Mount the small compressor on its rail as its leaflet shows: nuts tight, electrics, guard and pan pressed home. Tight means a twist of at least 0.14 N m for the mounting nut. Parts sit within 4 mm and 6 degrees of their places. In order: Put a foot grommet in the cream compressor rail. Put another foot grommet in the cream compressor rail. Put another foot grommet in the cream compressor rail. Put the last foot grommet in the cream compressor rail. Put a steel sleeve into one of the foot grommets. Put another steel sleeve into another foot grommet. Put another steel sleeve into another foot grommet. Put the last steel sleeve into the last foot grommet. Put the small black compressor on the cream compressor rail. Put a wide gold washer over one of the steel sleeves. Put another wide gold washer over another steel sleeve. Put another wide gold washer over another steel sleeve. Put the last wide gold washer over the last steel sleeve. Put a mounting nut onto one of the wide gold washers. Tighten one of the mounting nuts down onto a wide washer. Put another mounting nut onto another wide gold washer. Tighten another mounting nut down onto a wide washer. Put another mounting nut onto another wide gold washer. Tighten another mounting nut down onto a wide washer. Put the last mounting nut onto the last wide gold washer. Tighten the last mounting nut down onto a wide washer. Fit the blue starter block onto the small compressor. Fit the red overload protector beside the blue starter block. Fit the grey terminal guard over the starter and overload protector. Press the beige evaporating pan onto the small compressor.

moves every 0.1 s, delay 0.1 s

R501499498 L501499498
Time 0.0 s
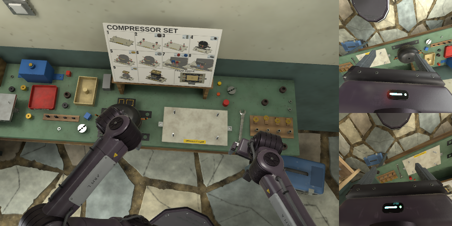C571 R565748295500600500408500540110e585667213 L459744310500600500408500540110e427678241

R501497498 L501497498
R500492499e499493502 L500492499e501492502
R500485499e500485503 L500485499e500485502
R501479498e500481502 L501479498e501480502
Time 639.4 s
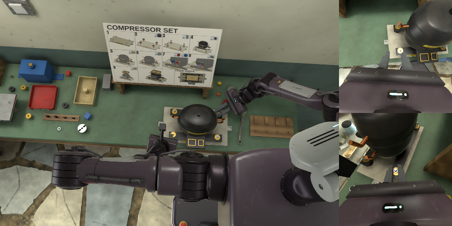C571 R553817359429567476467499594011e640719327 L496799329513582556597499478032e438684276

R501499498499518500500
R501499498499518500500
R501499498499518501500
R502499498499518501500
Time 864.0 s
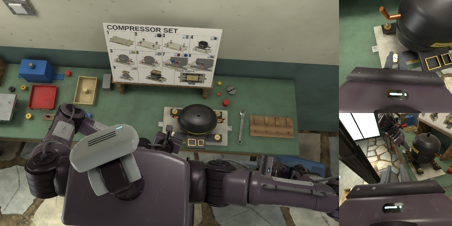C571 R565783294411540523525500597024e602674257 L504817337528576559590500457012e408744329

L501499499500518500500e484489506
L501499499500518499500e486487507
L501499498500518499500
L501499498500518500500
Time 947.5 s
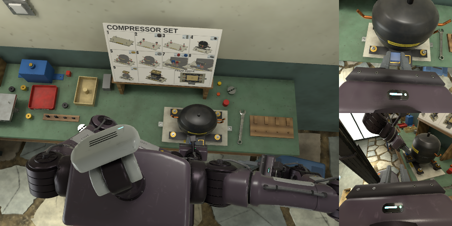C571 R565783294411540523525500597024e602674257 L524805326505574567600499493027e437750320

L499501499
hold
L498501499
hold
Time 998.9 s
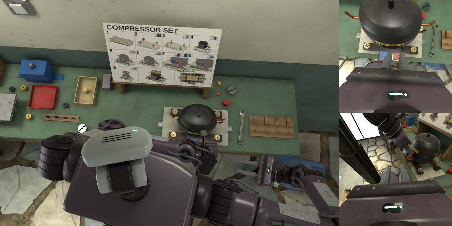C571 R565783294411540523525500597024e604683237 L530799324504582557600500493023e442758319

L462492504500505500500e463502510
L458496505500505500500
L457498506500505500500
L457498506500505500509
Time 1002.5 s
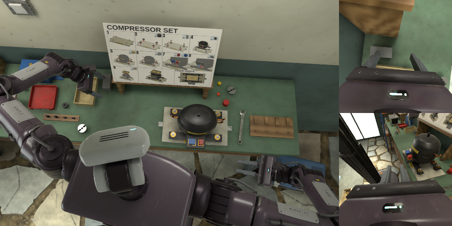C571 R565783294411540523525500597024e604683237 L423814393550586499498500400086e370703337

L503502513
L502501509
L502501508500500500500
L501501504
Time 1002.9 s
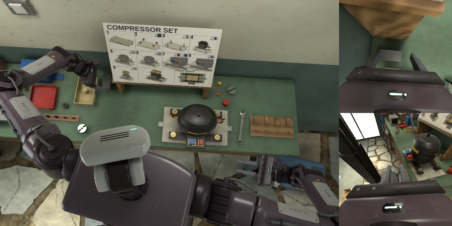C571 R565783294411540523525500597024e604683237 L424815399550586499498500400086e374705341

hold
hold
hold
L499501500
L500503502
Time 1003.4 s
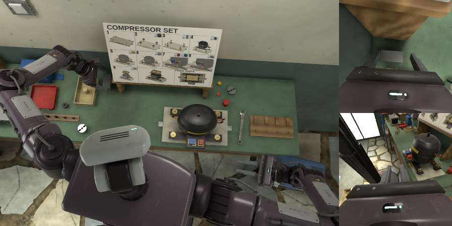C571 R565783294411540523525500597024e604683237 L425815399550586499498500400086e374705341

L501505504
L502506505
L502506504
L502507502
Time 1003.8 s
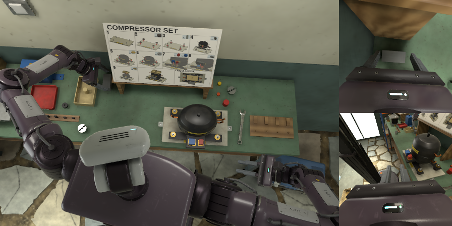C571 R565783294411540523525500597024e604683237 L425818401550586499498500400086e377707343

L500508500
L499509499
L499509499
L500509499
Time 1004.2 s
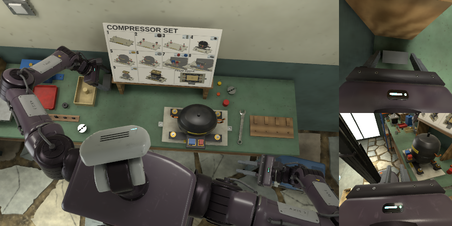C571 R565783294411540523525500597024e604683237 L426822401550586499498500400086e380710344

L500507500
L500505499
hold
hold
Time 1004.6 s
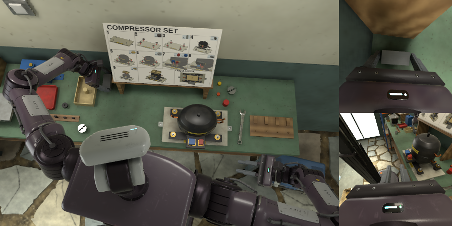C571 R565783294411540523525500597024e604683237 L426825402550586499498500400086e381711345

hold
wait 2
L501500500
hold
hold
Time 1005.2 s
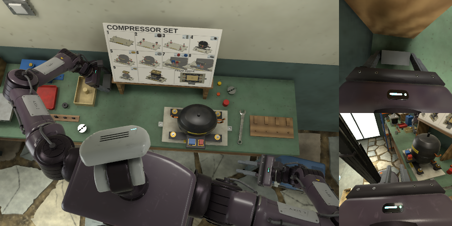C571 R565783294411540523525500597024e604683237 L426825402550586499498500400086e381711345

hold
L499499499500500500494
hold
hold
L500499499500500500494
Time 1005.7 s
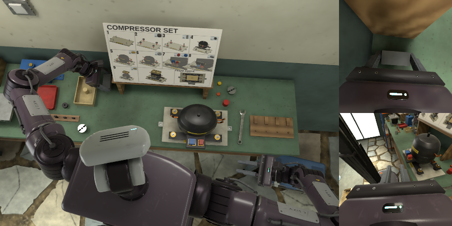C571 R565783294411540523525500597024e604683237 L426825402550586499498500400080e381712345

hold
L500499499500500500494
hold
hold
hold
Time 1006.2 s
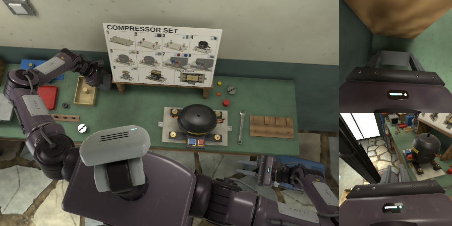C571 R565783294411540523525500597024e604683237 L426825402550587499498500400074e381711345

hold
L499497499
L499494499
L499492498
L499489495
L497483487
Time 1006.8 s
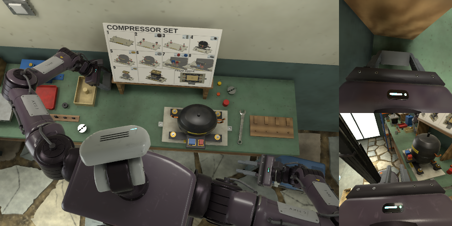C571 R565783294411540523525500597024e604683237 L426822401550587499498500400074e379709344

L495478478
L494480470
L495484465
L495486464500499500500
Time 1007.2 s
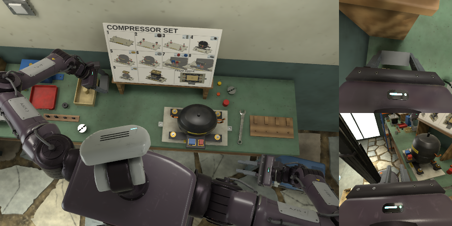C571 R565783294411540523525500597024e604683237 L424814391550587499498500400074e367702335

L496486465500498500500
L502485466499495500500
L508485467499492499500
L511485467500490499500
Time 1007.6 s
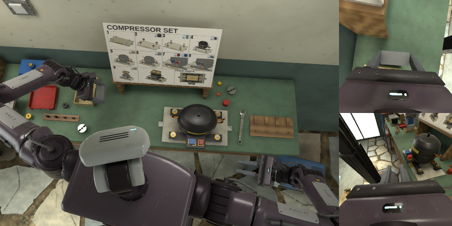C571 R565783294411540523525500597024e604683237 L424808376550587502504500400074e358699321

L513486467500488500500
L513486467500488500500
L513487468500488499500
L515488470500487499500
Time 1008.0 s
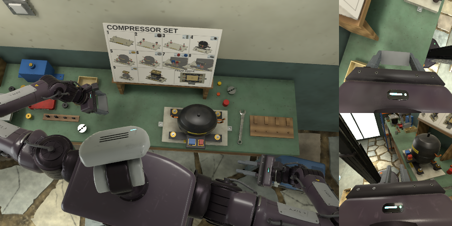C571 R565783294411540523525500597024e604683237 L430802361549587511522500402074e352697308

L518489473500487500500
L524492478500486500500
L529495484500485500500
L532496486500485500500
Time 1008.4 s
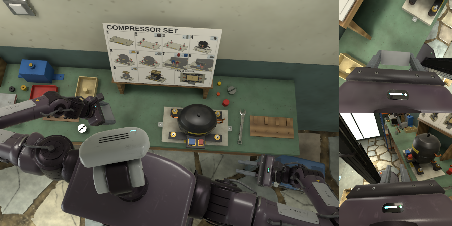C571 R565783294411540523525500597024e604683237 L439798350545587521543500410074e352697307

L532497486500485500500
L532497486500484500500
L532497485500484499500
L532497484500484500500e529518545
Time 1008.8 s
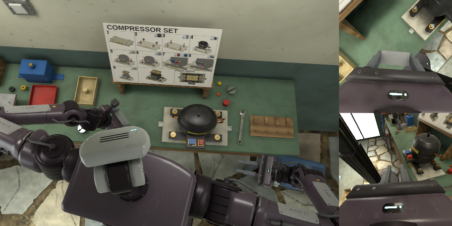C571 R565783294411540523525500597024e604683237 L454796345539587531563500423074e358703321

L531497485500484500500e537521548
L527497488501486500500e539523541
L522498489500489501500e537530528
L519497490500490500500e535540516
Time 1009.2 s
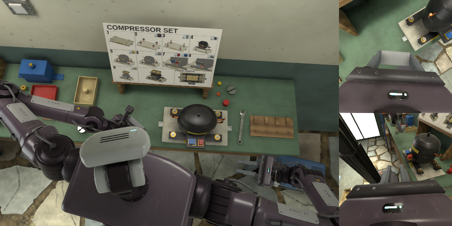C571 R565783294411540523525500597024e604683237 L466795339532586539578500437074e370710336

L513498492500492500500e528540506
L507499496500495500500e520533499
L505499497500496500500e516529494
L509498495501498499500e514540482
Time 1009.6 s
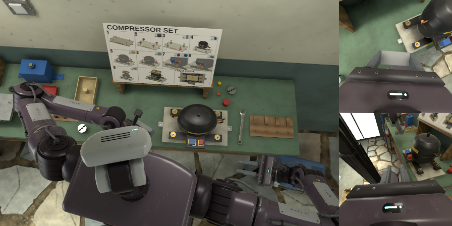C571 R565783294411540523525500597024e604683237 L474794336527587542585500447074e384729339

L512497495501498499500e512552465
L505500497500496500500e509554450
L501500498500495500500e508544448
L504499497501496500500e510534453
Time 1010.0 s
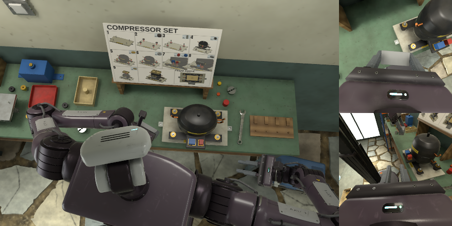C571 R565783294411540523525500597024e604683237 L478794335525587543587499451074e388751320

L504499497501496501500e511527455
L509500495501493501500e518526451
L520498490500488500500e528525459
L529496486500485500500e534518478
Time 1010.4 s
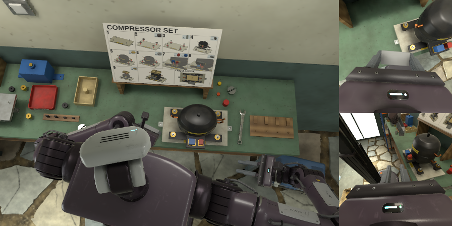C571 R565783294411540523525500597024e604683238 L480794334521587545591500458074e393760303

L532496485501485500500e536512497
L533497488501487499500e539509504
L535499491500491499500e541507505
L536500493500494499500
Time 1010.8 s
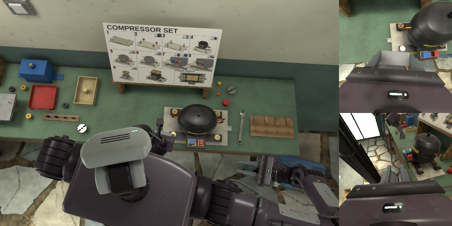C571 R565783294411540523525500597024e604683237 L496793328510586549598500481074e414767298

L536501494500495499500
L535502494500496499500
L536502494500496500500
L535502496500496500500
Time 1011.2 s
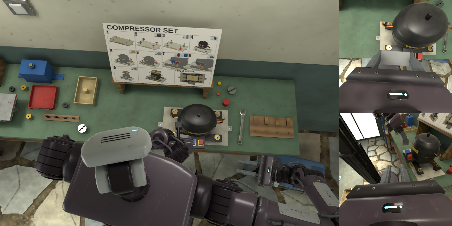C571 R565783294411540523525500597024e604683237 L511794326506586550599500488074e427767301

L533505498500496499500
L525507500
L512506501e511494512
L504505502500500499500e503496510
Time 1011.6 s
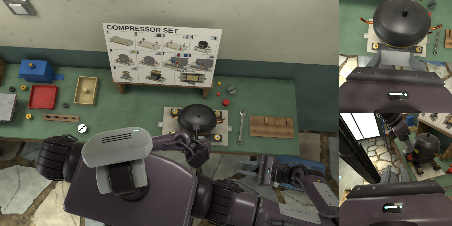C571 R565783294411540523525500597024e604683237 L527797325503586550600500493074e442763307

L501505502e503497507
L501503501e504497504
Le503498502
L500500499
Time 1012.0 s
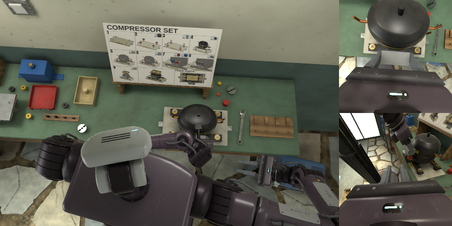C571 R565783294411540523525500597024e604683237 L528798326504586550600499493074e442762309

hold
hold
hold
hold
L498499499
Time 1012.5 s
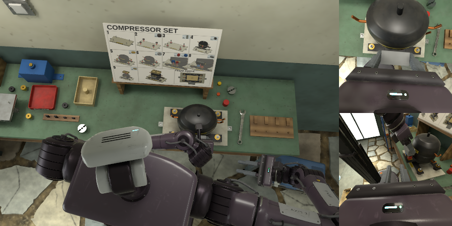C571 R565783294411540523525500597024e604683237 L528798326504586550600499493074e442762309

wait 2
L498500499500499500500
L498501500
L499503500
L499504500
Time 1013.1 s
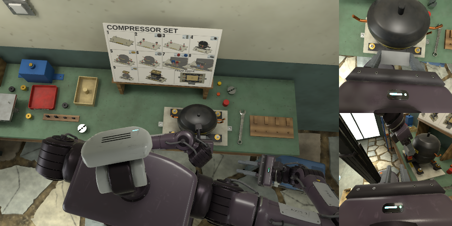C571 R565783294411540523525500597024e604683237 L527799326503586550600500494074e442762309

L499504500
L499504500
L499505500
L499506499
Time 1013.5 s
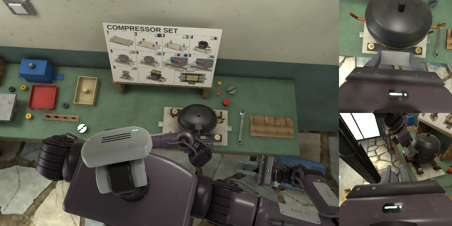C571 R565783294411540523525500597024e604683237 L528801326503586550600500494074e442762310

L499506499
L499506499
L499505499
L498504499
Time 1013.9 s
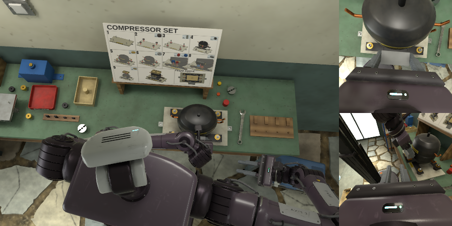C571 R565783294411540523525500597024e604683237 L528804326503586550600500494074e442761312

L498502500
L499501500
hold
hold
